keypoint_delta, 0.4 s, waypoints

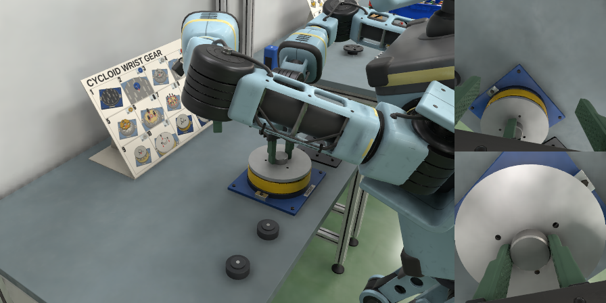R 139 602 907, 0 100 0, 89 0 46, 41. L -29 471 892, 0 100 0, -8 0 100, 110. Base. Camera 688, 0 54 84, 100 0 0

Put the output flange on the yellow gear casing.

R500502500509501504491501495 L500500499 B499500500
